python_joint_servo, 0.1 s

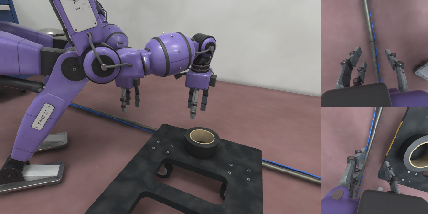R joints 58 7 7 90 3 -97 48, 619 -129 207, 4 5 -100, -64 -76 -6, 62. L joints 58 54 -64 106 30 -67 30, 405 148 123, 0 -1 -100, -67 -74 0, 70. Torso joints 5. Camera 253 -706 555, 31 83 -45, 94 -34 3
right.servo_j([1.019, 0.118, 0.128, 1.572, 0.045, -1.692, 0.835])
right.gripper.move(0.062)
left.servo_j([1.004, 0.949, -1.112, 1.859, 0.526, -1.161, 0.530])
left.gripper.move(0.070)
torso.move(0.005)

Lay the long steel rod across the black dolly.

right.servo_j([1.080, 0.099, 0.156, 1.364, 0.021, -1.517, 0.898])
left.servo_j([1.002, 0.946, -1.138, 1.811, 0.513, -1.115, 0.466])
